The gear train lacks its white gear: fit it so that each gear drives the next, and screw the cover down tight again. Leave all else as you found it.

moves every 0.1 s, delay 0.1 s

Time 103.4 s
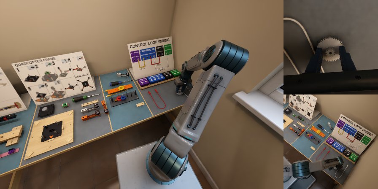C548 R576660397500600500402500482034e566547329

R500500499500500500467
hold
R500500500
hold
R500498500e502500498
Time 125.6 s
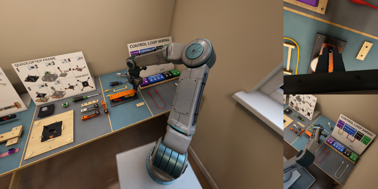C548 R489646390500600500564500423008e551550340

R499499500500557501500
R499499500501557501500
R499499500501557501500e482488491
R499499501500557500500
R499499501500557501500
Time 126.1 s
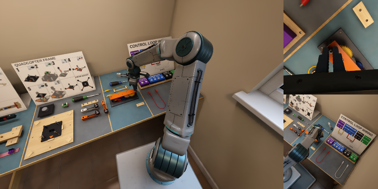C548 R489646390500600500468500405008e541542335

R499499501500557501500
R499499501501557501500
R499499501500557500500e484493493
R499499501500557500500
R499499500500557501500
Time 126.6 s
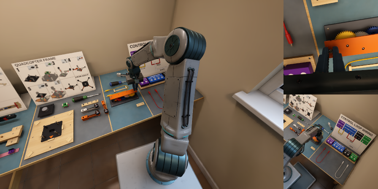C548 R489646390500600500403500477008e532538331

R499499500501558501500
R499499500501558501500
R499499500500557501500e487497495
R499499500500557501500
R499499500500557501500
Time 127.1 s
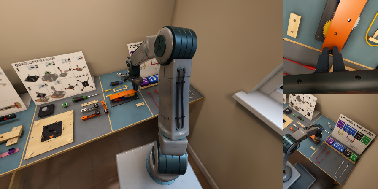C548 R489646390500600500430500572008e524536327

R499499500500557500500
R499499500500557500500
R499499500500557501500e489499495
R499499500501553501500
R499499500500534500500
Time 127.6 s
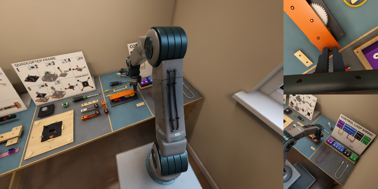C548 R489646390500600500524500597008e517535325

R499499500500514500500
hold
hold
R499499500500476500510
R500499500500454500500
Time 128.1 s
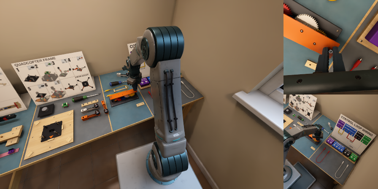C548 R489646390500600500553500585008e515534324

R500500500500442500500
R501501500500442499500e516502507
R500501500500442499500
R501500500500443499500
R500500500500443500500
